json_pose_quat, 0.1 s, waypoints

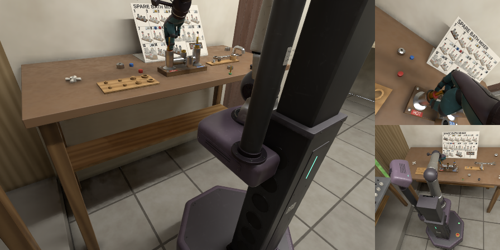R 521 50 962, 0 0 -100, 99 -16 0, 11, tips 16 28 124, 16 64 126, 7 45 70, -10 41 62, -22 41 56. Base. Camera -298 524 1151, 69 -50 -53, -56 -83 5
{"arm": {"position": [0.521, 0.050, 0.962], "rotation": [0.001, 0.763, 0.646, -0.002], "gripper": 0.011, "thumb": [0.016, 0.028, 0.124], "index": [0.016, 0.064, 0.126], "middle": [0.007, 0.045, 0.070], "ring": [-0.010, 0.041, 0.062], "little": [-0.022, 0.041, 0.056]}, "base": [0.000, 0.000, 0.000]}

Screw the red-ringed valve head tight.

{"arm": {"position": [0.521, 0.051, 0.962], "rotation": [0.001, 0.768, 0.640, 0.000], "thumb": [0.006, 0.029, 0.124], "index": [0.025, 0.062, 0.125], "ring": [-0.010, 0.041, 0.061]}}
